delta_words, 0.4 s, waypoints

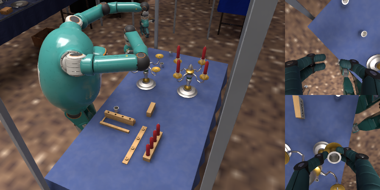R -86 896 1334, -1 100 0, -97 0 25, 22, tips 0 -19 144, 12 17 146, -12 24 147. L 6 916 1755, 0 100 0, 37 0 -93, 30, tips 0 24 129, 12 -23 130, -12 -23 130. Base. Camera 1883, -1 66 75, 100 2 0

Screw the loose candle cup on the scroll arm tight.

R right 2 away 2 tipaway 0 open 23t500488501i500516499m500509500 L down 1 away 1 close 1t500500500i500500500m500500500 B500500500
